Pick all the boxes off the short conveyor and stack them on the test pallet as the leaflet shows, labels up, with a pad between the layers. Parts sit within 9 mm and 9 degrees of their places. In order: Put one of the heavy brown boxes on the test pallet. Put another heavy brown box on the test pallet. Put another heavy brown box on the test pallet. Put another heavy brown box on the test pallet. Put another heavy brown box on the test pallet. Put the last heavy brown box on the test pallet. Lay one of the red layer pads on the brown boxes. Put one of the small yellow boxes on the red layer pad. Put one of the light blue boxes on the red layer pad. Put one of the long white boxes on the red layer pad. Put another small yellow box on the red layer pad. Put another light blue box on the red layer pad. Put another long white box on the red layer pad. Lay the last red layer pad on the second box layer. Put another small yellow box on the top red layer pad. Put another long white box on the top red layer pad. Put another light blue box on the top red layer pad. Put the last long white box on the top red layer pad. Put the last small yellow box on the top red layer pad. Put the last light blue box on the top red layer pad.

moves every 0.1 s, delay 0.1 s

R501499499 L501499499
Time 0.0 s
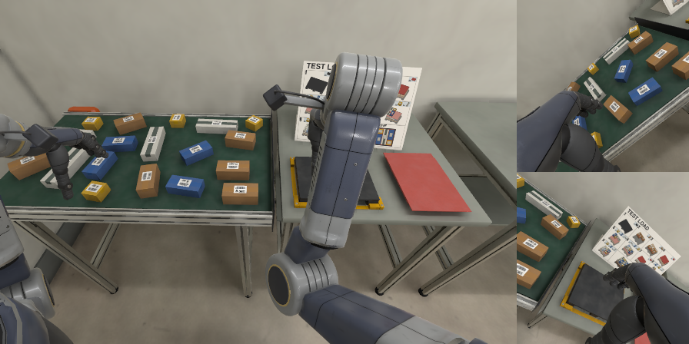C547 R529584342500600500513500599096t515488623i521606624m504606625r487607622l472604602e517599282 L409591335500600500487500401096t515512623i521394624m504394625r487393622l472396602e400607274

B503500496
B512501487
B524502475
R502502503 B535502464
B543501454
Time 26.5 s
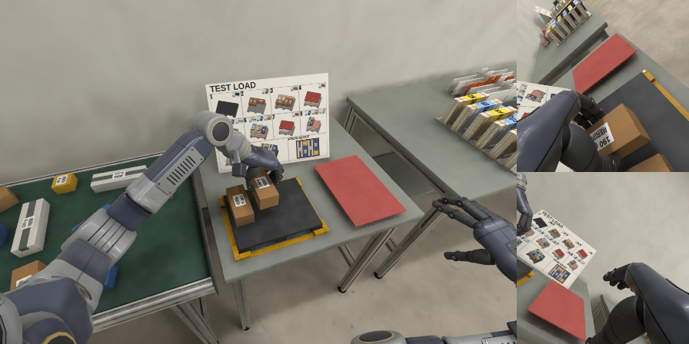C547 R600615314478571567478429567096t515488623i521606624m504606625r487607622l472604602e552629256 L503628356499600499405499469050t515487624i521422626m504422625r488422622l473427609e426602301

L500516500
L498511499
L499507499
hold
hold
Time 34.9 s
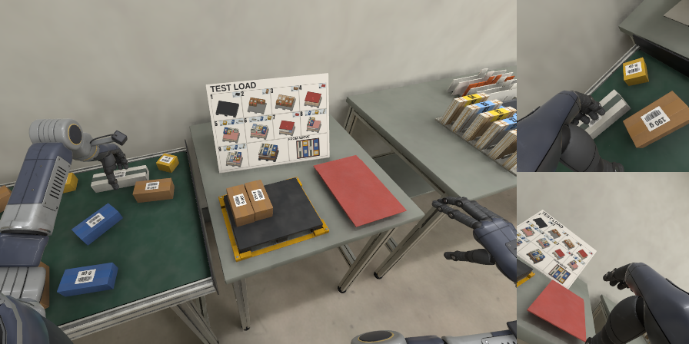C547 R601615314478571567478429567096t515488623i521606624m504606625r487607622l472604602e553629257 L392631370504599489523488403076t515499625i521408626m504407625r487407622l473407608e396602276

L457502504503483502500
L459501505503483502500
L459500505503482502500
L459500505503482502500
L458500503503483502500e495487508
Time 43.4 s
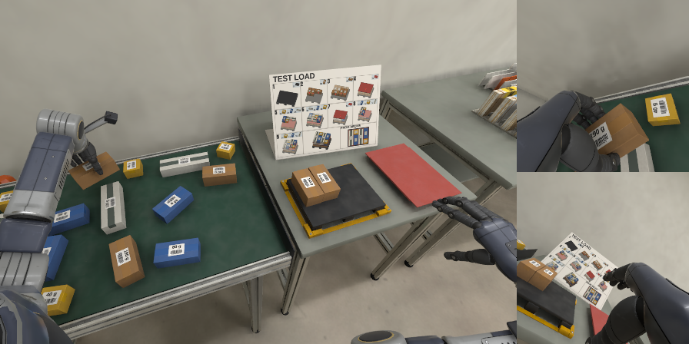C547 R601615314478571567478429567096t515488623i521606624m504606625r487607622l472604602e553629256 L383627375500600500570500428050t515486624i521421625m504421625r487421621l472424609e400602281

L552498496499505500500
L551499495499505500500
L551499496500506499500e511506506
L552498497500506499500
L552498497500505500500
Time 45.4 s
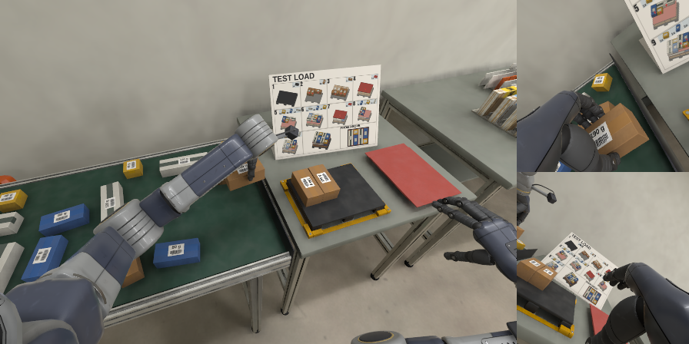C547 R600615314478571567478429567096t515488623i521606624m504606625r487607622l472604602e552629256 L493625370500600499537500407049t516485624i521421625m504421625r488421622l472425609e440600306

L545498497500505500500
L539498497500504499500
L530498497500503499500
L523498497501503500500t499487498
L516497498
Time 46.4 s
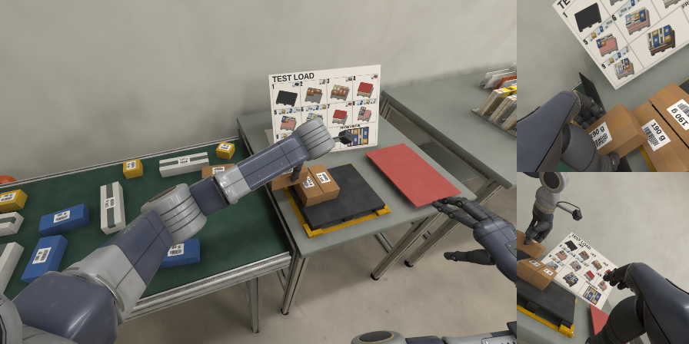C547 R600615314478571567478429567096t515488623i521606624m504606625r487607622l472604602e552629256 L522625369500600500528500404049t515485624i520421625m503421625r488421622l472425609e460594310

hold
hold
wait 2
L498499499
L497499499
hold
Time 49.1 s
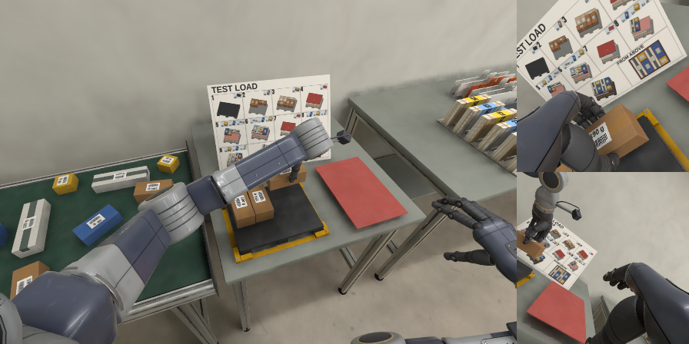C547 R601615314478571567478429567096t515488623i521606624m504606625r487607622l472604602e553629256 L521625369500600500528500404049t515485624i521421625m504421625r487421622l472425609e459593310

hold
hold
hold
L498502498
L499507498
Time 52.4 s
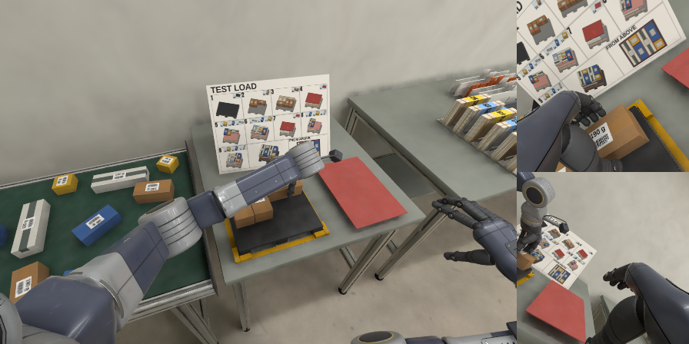C547 R600616314478571567478429567096t515488623i521606624m504606625r487607622l472604602e552629256 L520640369500600500528500404070t515496624i521411625m504411626r487410622l472409609e457600306

Lt500501500r501499500
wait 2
L499495499t500501500i500499500m500498500r500499500l500499500
L499489500
L499479500
L496472499e498488508
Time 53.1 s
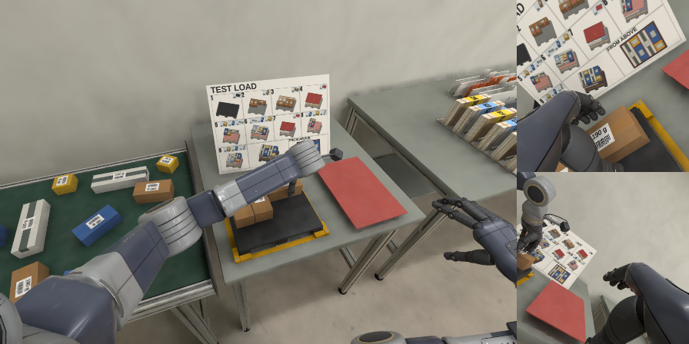C547 R600616314478571567478429567096t515488623i521606624m504606625r487607622l472604602e552629256 L520638369500600500528500404075t515499624i521408625m504408625r488407622l473407608e457599307

L483472499500501500500
L468477499500502500500
L456488500
L450497501500502500500
L448500501e460511489
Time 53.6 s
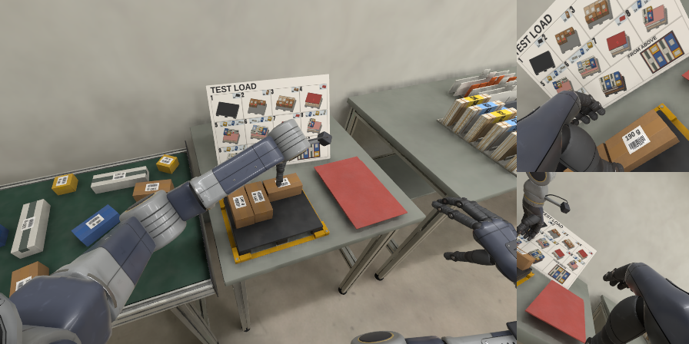C547 R600616314478571567478429567096t515488623i521606624m504606625r487607622l472604602e552629256 L505626370500600500526500404076t515499624i521408625m504407625r488407622l473407608e443600307

L448500501500502500500
L447500500499502500500
L447500500499502500500
L447500501500502500500e467506481
L447500502500502501500
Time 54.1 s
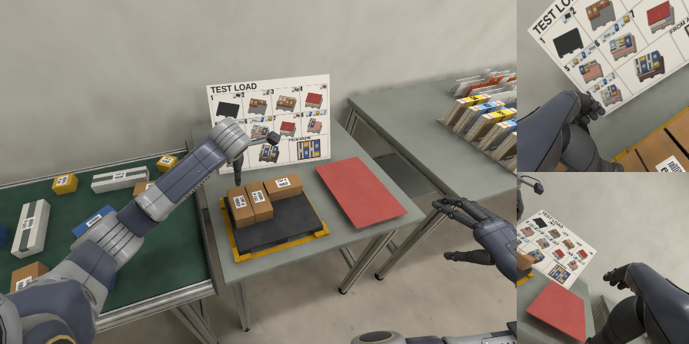C547 R600616314478571567478429567096t515488623i521606624m504606625r487607622l472604602e553629256 L477627370501600500522500403076t515499624i521408625m504407625r488407622l473407608e423605297

L446499501500503501500
R500500499 L446499500
L447498500500502500500e475502479
L446499500500502500500
L445499500500502500500
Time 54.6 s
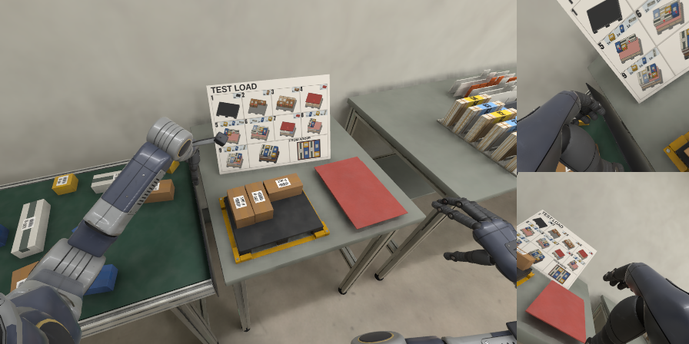C547 R601616314478571567478429567096t515488623i521606624m504606625r487607622l472604602e553629256 L448626371500600500518500402076t515499624i521408625m504407625r488407622l473407608e409608285

L446501500500502500500
L448505501500502500500e484498484
L453511502500502500500
L468521501
L484531500
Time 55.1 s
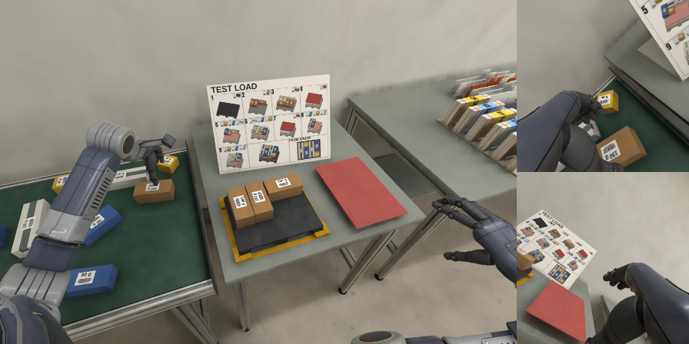C547 R601616314478571567478429567096t515488623i521606624m504606625r487607622l472604602e553629256 L422629372500600500514500401076t515499624i521408625m504407625r488407622l473408608e403608278

L494533499
L498529498
L501523498e504507493
L501518498
L500512498
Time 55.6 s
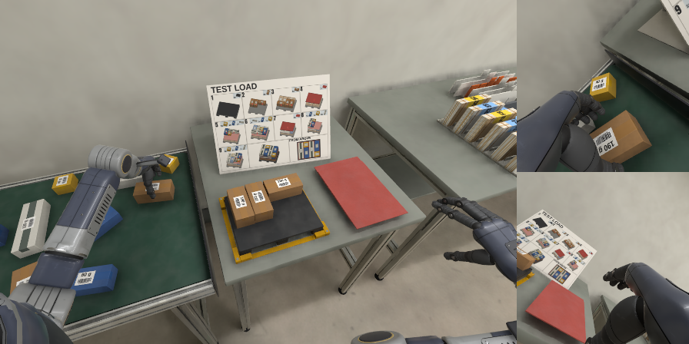C547 R601616314478571567478429567096t515488623i521606624m504606625r487607622l472604602e553629256 L418646372500600500514499401076t515499624i521408625m504407625r488407622l473408608e406614271

L501508498
hold
hold
hold
hold
hold
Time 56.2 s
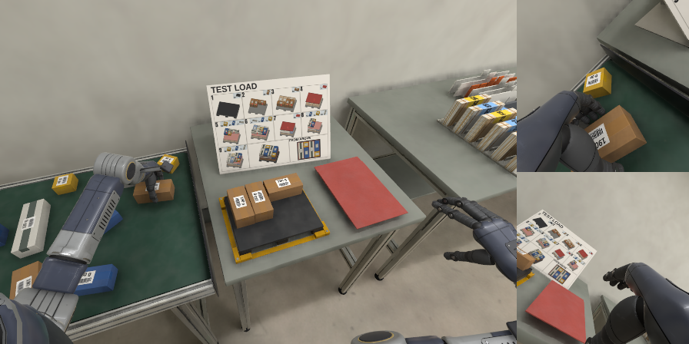C547 R601615314478571567478429567096t515488623i521606624m504606625r487607622l472604602e553629256 L418649372500600500514500401076t515499624i521408625m504407625r488407622l473408608e407615271

L501499500
hold
L501499499
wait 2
L500499499t500496500i500505500m500504500r500504500l500505501
Lt500488500i500513500m500512500r500511500l500512501
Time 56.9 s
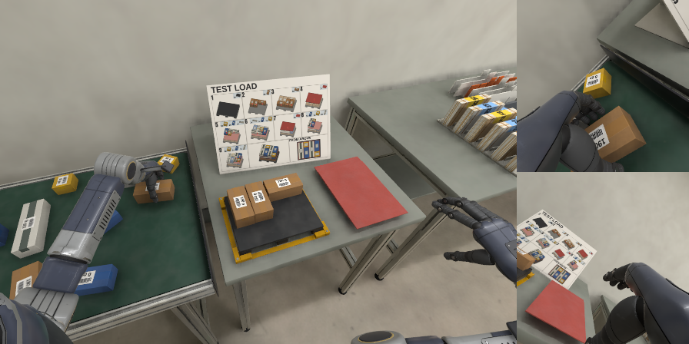C547 R601615314478571567478429567096t515488623i521606624m504606625r487607622l472604602e553629256 L418649372500600500514500401076t515499624i521408625m504407625r488407622l473408608e407615271

Lt500488500i500513500m500512500r500512500l500511501
Lt500489500i500505500m500511500r500510500
Lt500497500i500504500
Lt500497500m500500499r500505500l499503500
Lt501486498i499509499m500502499
Lt502474495i499513498m501505498
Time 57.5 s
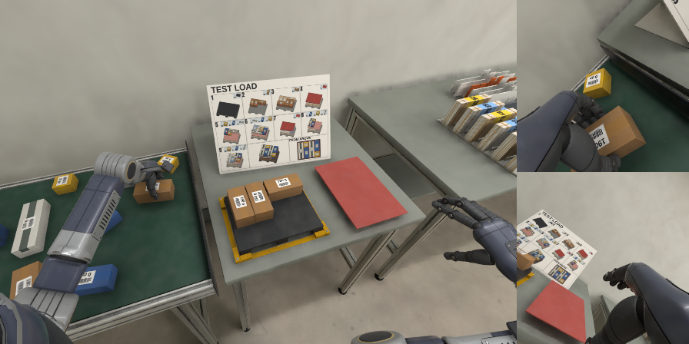C547 R601615314478571567478429567096t515488623i521606624m504606625r487607622l472604602e553629256 L418649372500600500514500401052t515488625i521421625m504421626r488421622l473421610e407614271

Lt502472494i499513498m501506499r500504499
Li500516498m500509499l501500500
Lt500477496i500514498m500508499
Lt500481497i500513498m500506499r500503499
Lt499485498i500510499m500505499r500502500l500499500
L500498499t499490499i500507499m500503499r500501500
L500495499t498493499i500506499
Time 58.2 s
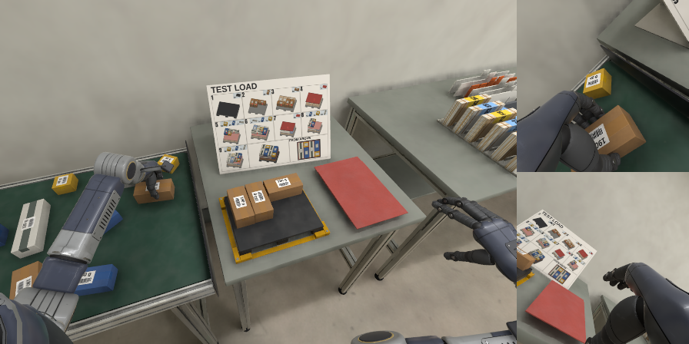C547 R601615314478571567478429567096t515488623i521606624m504606625r487607622l472604602e553629256 L418649372500600500514500401049t516486624i521422625m504422625r487422622l473422610e407614271

L501489499i500505500m500502500l500499500
L501481499t499492499
L502472499t500488499i500506500m500503500l500499500
L502462499500501500500t501487499i500507499l500499500
L505456498500502500500e489482513
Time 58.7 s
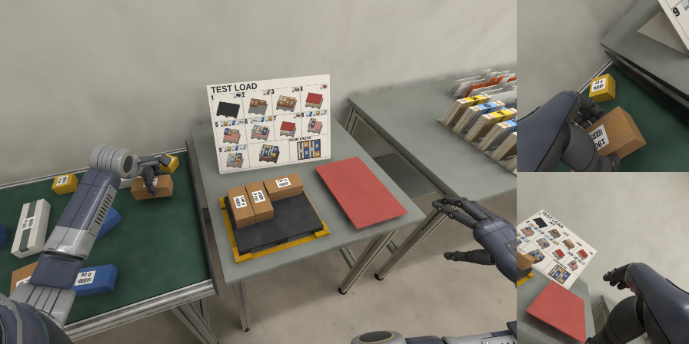C547 R601615314478571567478429567096t515488623i521606624m504606625r487607622l472604602e553629256 L419641372500600500514500401050t514487624i521422626m504422625r487422622l473420610e405613273

L517459494500506500500t500489499l500499500
L529467490500511500500i500506499l500499500
L538480488500515500500t500490499
L543491487500517500500l500498500e502499505
L544497486500517500500
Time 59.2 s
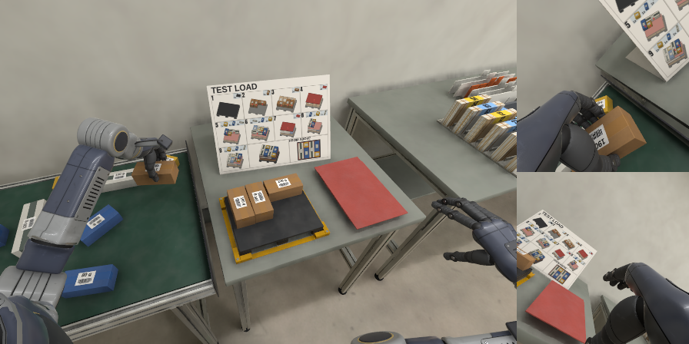C547 R601616314478571567478429567096t515488623i521606624m504606625r487607622l472604602e553629256 L432623368500600500496500400050t515487624i521422625m504422626r487422622l473419610e403607278

L542498486500517500500
L542499486499518500500
L542499487499518500500t500489499l500499500
L543499487500517500500e505499509
L543500486500517500500
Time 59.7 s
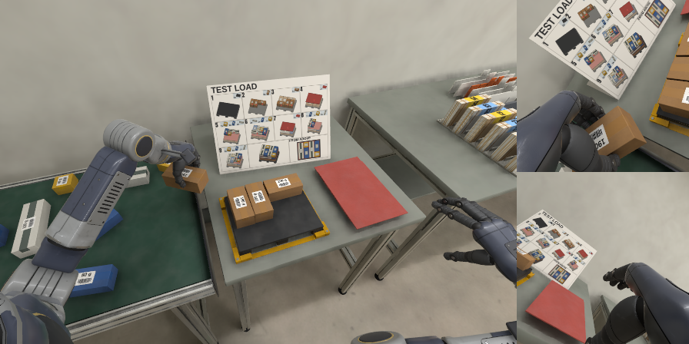C547 R601616314478571567478429567096t515488623i521606624m504606625r487607622l472604602e553629256 L453623362500600499466499406050t515487624i521422625m504422626r487422622l473417610e405608281

L543499486500517500500
L544499486500517499500l500499500
L544498486500517499500e510496514
L543498487500517500500
L542498487501517500500
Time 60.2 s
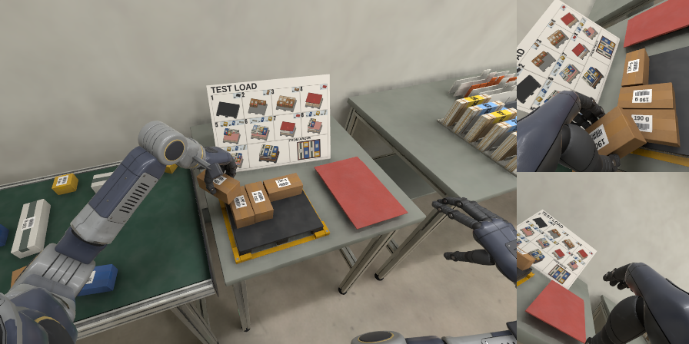C547 R601616314478571567478429567096t515488623i521606624m504606625r487607622l472604602e553629256 L477623355500600499438499422050t515487624i521422625m504422626r487422622l473416610e410607287

L542499486500517499500
L543498486500517499500e515492519
L543497487500517500500
L543497487500517500500
L543499486500517499500
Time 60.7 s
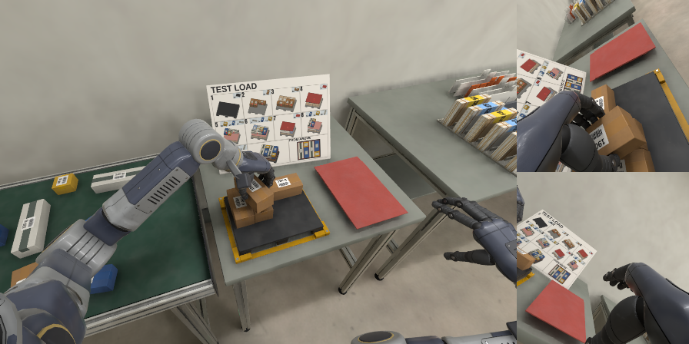C547 R601616314478571567478429567096t515488623i521606624m504606625r487607622l472604602e553629256 L503622347499600499414499449050t515487624i521422625m504422626r487422622l473415610e421602299

L541502486500516499500
L536506488501514500500
L524515492501510500500
L511524496e505507496
L502525498500501499500
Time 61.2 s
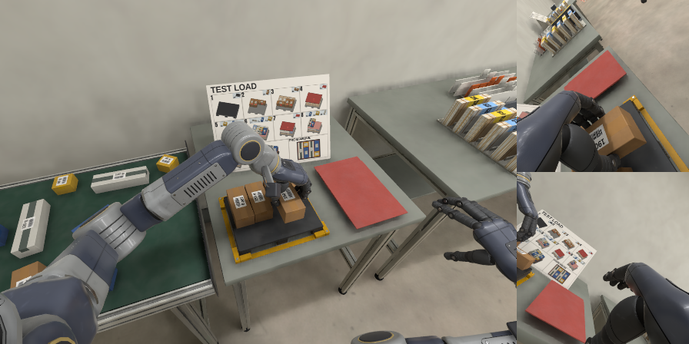C547 R600616314478571567478429567096t515488623i521606624m504606625r487607622l472604602e552629256 L520626342499600500404499471050t515487624i521422625m504422626r487422622l473415610e430601303

L499520499
L499513500
L499507499
L499502499
hold
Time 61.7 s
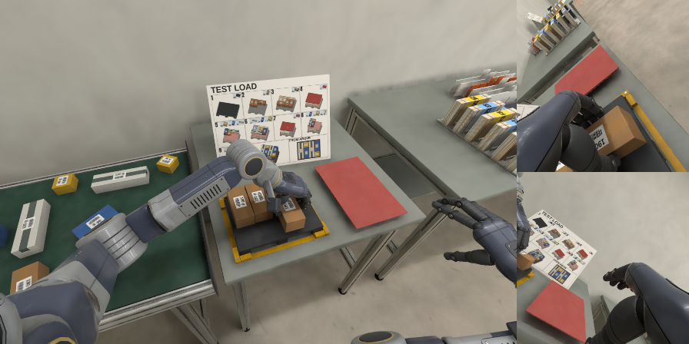C547 R601616314478571567478429567096t515488623i521606624m504606625r487607622l472604602e552629256 L521636342500600500404500471050t515487624i521422625m504422626r487422622l473415610e430605300

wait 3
L499499499
hold
hold
L497503500
L495506500500499500500
L495507501t501489499m500504499r501502500l500499500
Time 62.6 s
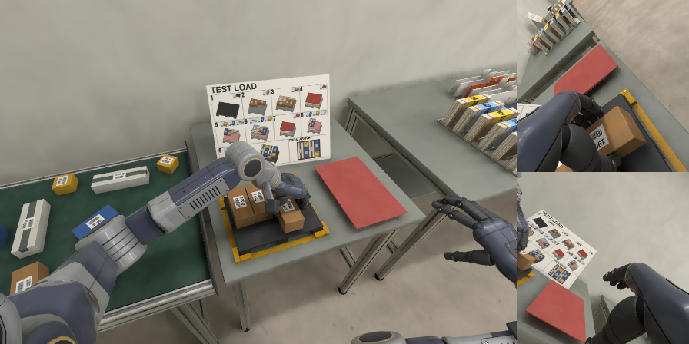C547 R601616314478571567478429567096t515488623i521606624m504606625r487607622l472604602e552629256 L520638342500600500404500471050t515487624i521422625m504422626r487422622l473415610e430606299

L497507501
L498506500
L499503499
L499501499
hold
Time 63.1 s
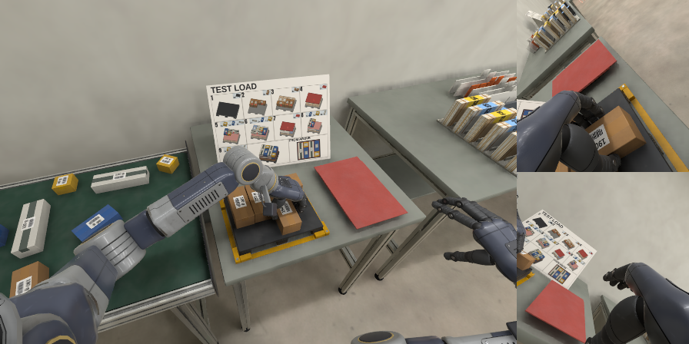C547 R601616314478571567478429567096t515488623i521606624m504606625r487607622l472604602e552629256 L519641342500600500404500471052t515488625i521421626m504422625r488422622l473414610e429607298

hold
Lt500494500i500503500m500502500r500501500
Lt500500501i500500501m500501500r500501500
Lt500501500i500498500m500498500r500498500l500499500
Lt500503500i500497500m500497500r500497500l500497500
Lt500504499i500496499m500496500r500495500l500496499
Lt500507500i500492500m500492500r500491500l500493498
Li500492500m500491500r500491500
Lt500504500l499496499
Ll500501500
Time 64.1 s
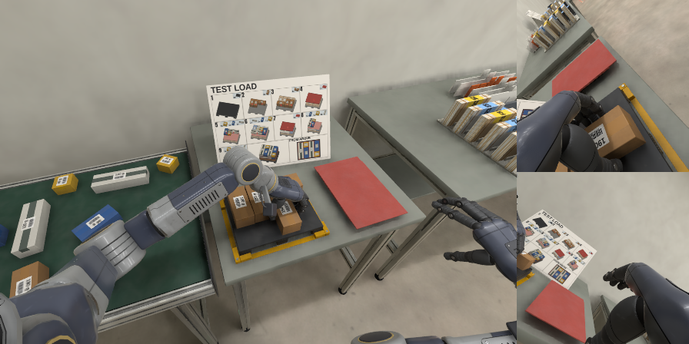C547 R601616314478571567478429567096t515488623i521606624m504606625r487607622l472604602e552629256 L519641342500600500404500471066t515495625i521413626m504413625r488413622l473408608e429607298

hold
hold
hold
L500495499t500503500i500497500m500497500r499497500l500497499
L499489499
L499480499i500497500
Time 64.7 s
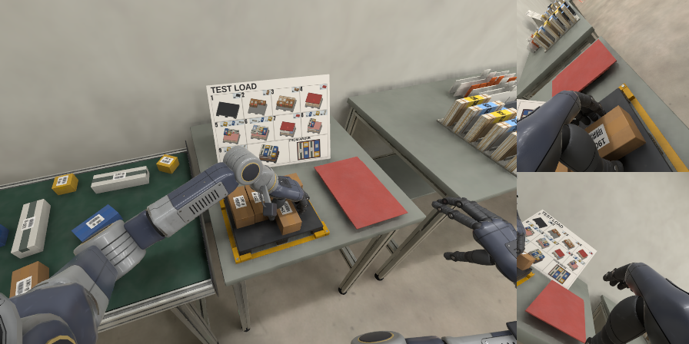C547 R601616314478571567478429567096t515488623i521606624m504606625r487607622l472604602e552629256 L519640342500600500404500471073t515497625i521410626m504409625r488409622l473407608e429607299

L496474498e496489508
L482476493500499500500
L466483489500498500500
L455492486500498500500
L450499484500498500500e469512470
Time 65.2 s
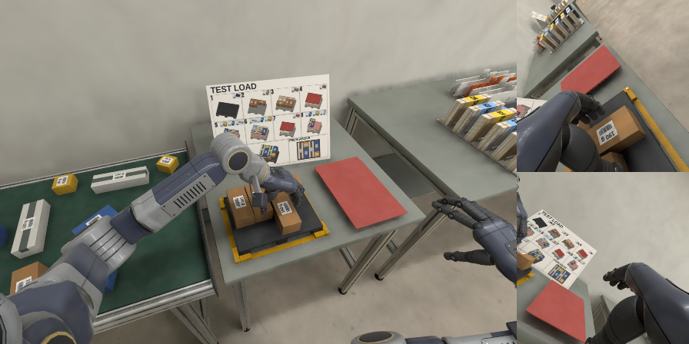C547 R600616314478571567478429567096t515488623i521606624m504606625r487607622l472604602e552629256 L509629339500600500405500469076t515499625i521408626m503408625r487407622l473406607e420607295

L449502484
L449501485499498501500
L450500484499498501500
L449500483500498500500e479508462
L449500483500498500500
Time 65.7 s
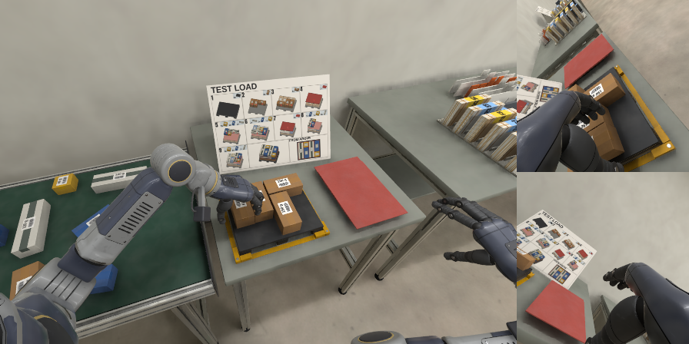C547 R601616314478571567478429567096t515488623i521606624m504606625r487607622l472604602e553629256 L485629332500600500406500465076t515499625i521408626m504408625r487407622l473406607e409612279

L448500484499498501500
L449499484499498501500
L449499484
L449499483500499500500e493501465
L448499482500498500500
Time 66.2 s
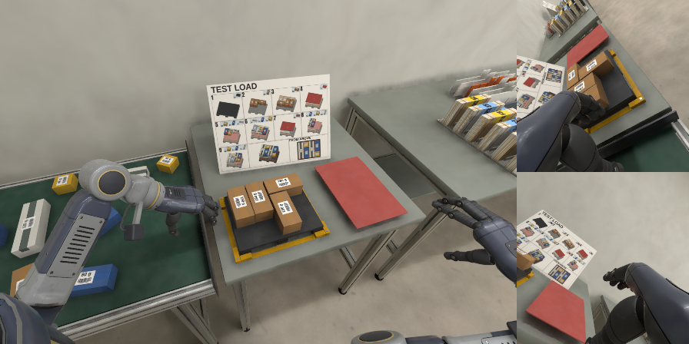C547 R601615314478571567478429567096t515488623i521606624m504606625r487607622l472604602e553629257 L457629324500600500408500462076t515499625i521408626m504408625r487407622l473406607e402616258

L448499482499498500500
L448499483499498501500
L448500484499498501500e493494477
L448500484500498500500
L450501483500498500500
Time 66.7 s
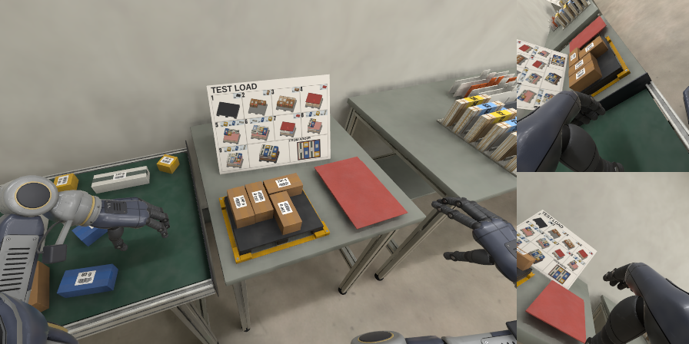C547 R601616314478571567478429567096t515488623i521606624m504606625r487607622l472604602e553629257 L429629315500600500409500458076t515499625i521408626m504408625r487407622l473406607e400615242

L451501483500498501500
L451500483499498501500e490489486
L450499484499498500500
L449499485500498500500
L449499485500498501500
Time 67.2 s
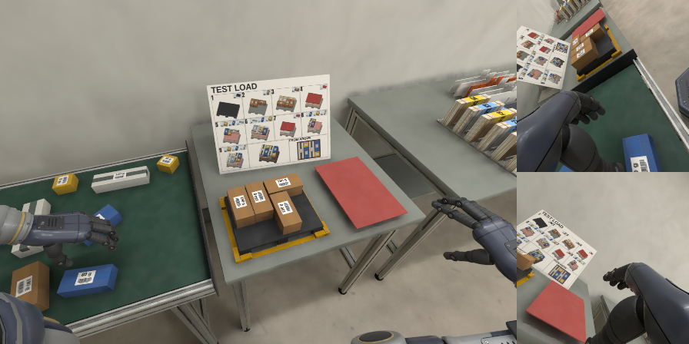C547 R601616314478571567478429567096t515488623i521606624m504606625r487607622l472604602e553629257 L402629307500600500411500455076t515499625i521408626m504408625r487407622l473406607e396611233

L450499484500497501500
L451500484
L452502484500498501500
L455506484500498501500
L466517488
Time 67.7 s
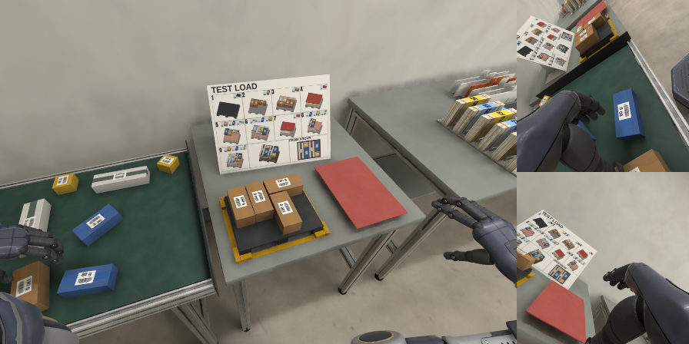C547 R601615314478571567478429567096t515488623i521606624m504606625r487607622l472604602e553629257 L372630298500600501413500451076t515499625i521408626m504408625r487407622l473406607e389602231

L479527493500499500500
L491531497
L498529499e504505500
L500523499
L499516498500500501500
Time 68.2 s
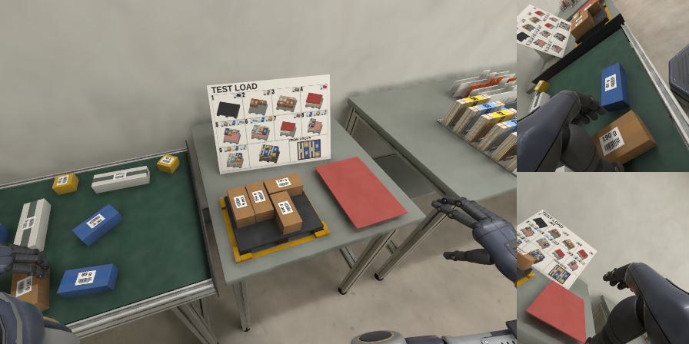C547 R601616314478571567478429567096t515488623i521606624m504606625r487607622l472604602e553629257 L363644296501600501414501450076t515499625i521408626m504408625r487407622l473406607e390603232

L500510499
L501506500
L501503500
hold
hold
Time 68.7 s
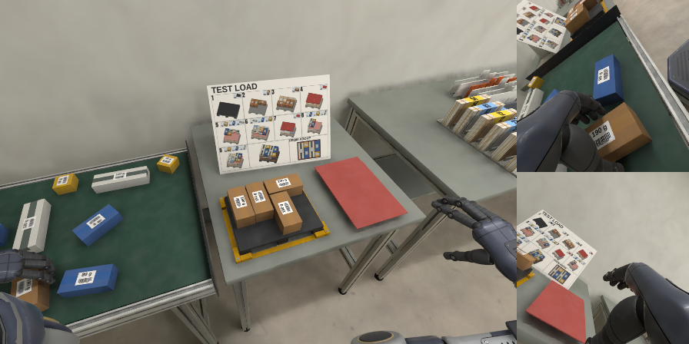C547 R601616314478571567478429567096t515488623i521606624m504606625r487607622l472604602e553629257 L363649296500600500414500450076t515499625i521408626m504408625r487407622l473406607e391604233

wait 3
L501499499
hold
L501499499
hold
L501499499
Lt500496500i500503500m500504500r500503500l500509502
Lt500489500i500511500m500512500r500511500l500510502
Lt500489500r500511500l500509501
Lt500489500i500510500m500511500r500511500l500506500
Lt500497500m500505500r500505500l500504500
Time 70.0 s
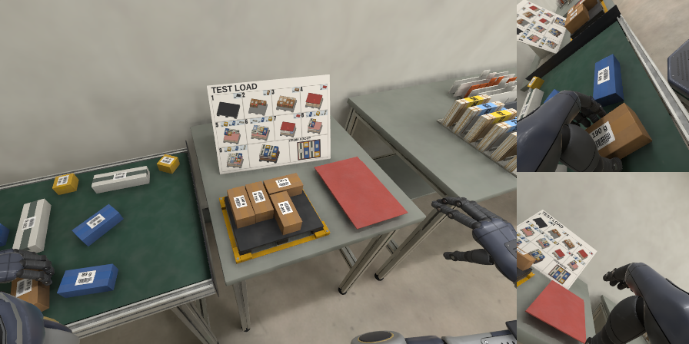C547 R601616314478571567478429567096t515488623i521606624m504606625r487607622l472604602e553629257 L363649296500600500413500450056t515489625i521418626m504418625r487418622l473417609e391605232

Lt500501500i500500499m501500500r500505500l500504500
Lt500495499i500502499m501501499l500503500
Lt501485498i499506499m500503499
Lt501477496i499511499m500506499r501504499
Lt501479497
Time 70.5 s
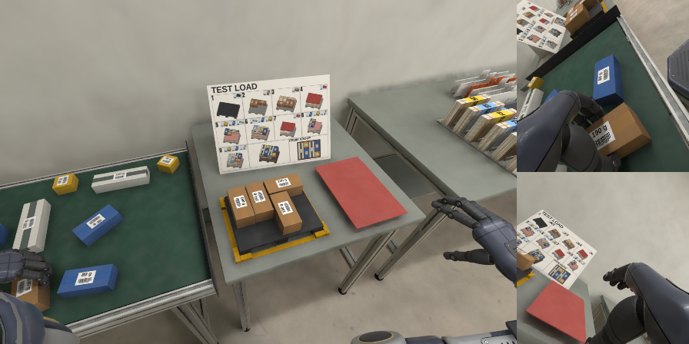C547 R601616314478571567478429567096t515488623i521606624m504606625r487607622l472604602e553629257 L363649296500600500413500450051t515487624i521421625m504421625r487422622l473422609e391605232

Lt501478497i500513499m500509499l499504500
Lt500480497i500512499m500508499
Lt500482498i500510499m500507499
Lt500485498i500508499m500505499r500503500l501501500
Lt499488498i500506499m500504499r500502500
L500498499t499491499i500504499m500503499
L501494499t499492499
L501489498t499491499
L501480498t499488499i500505500
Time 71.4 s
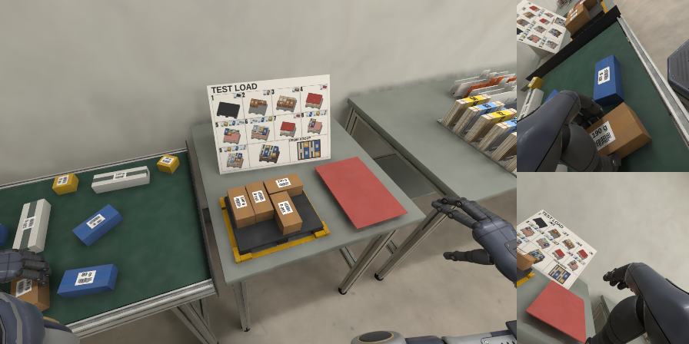C547 R601616314478571567478429567096t515488623i521606624m504606625r487607622l472604602e553629257 L363648296500600500413500450050t516487624i521422625m504422625r487423622l473424609e391604232

L503472499t499486499i500506500m500504500
L511465502
L520463505500501500500e497495497
L533473510500502500500t499488499m501504499
L543485513500503500500t499490499i500505499l499500500
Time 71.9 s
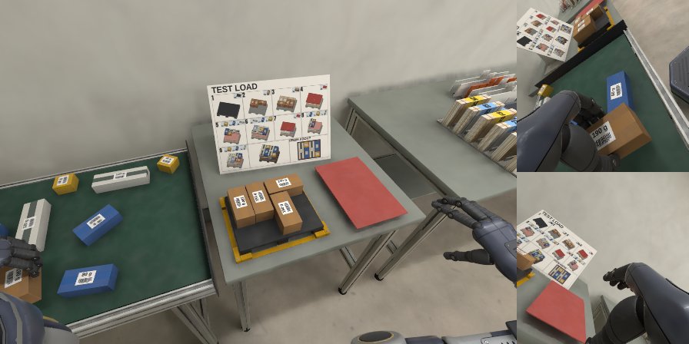C547 R601616314478571567478429567096t515488623i521606624m504606625r487607622l472604602e553629257 L368633297500600501413500450050t515487625i521422626m504422626r487423622l473424609e390602231

L548491516500503500500t499491499i500504499
L548493516500503500500m500503499e508512506
L549496515500503499500r500501500l500501500
L550497514500503499500t499489499
L550497514500504499500t499488498i500505499e508510510
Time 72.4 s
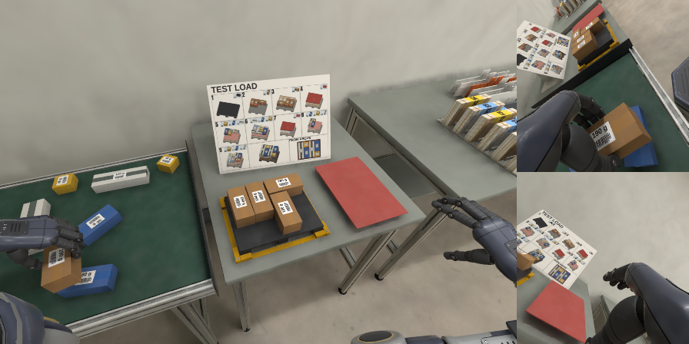C547 R601615314478571567478429567096t515488623i521606624m504606625r487607622l472604602e553629257 L395628306499600500410499456050t515488625i521422625m504422625r487422622l472424609e395610235

L548496513500503500500t499487498m500504499
L548495513500503500500r500502499l500501500
L549494515501503499500i500506500
L549494515501503499500e502503519
L548495514500503500500
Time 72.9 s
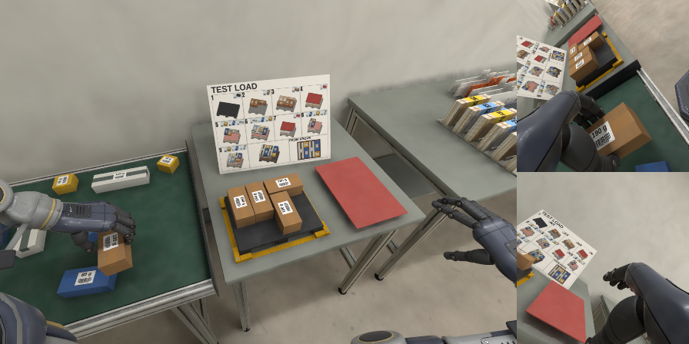C547 R601615314478571567478429567096t515488623i521606624m504606625r487607622l472604602e553629257 L419626313500600500408499461050t515487624i521422625m504422625r487422622l472425609e398613241

L549495515500503500500
L550496516501503500500t499489499i500505499r500501500
L550496516501503500500e502497530
L549496515500503499500
L548497513500502499500
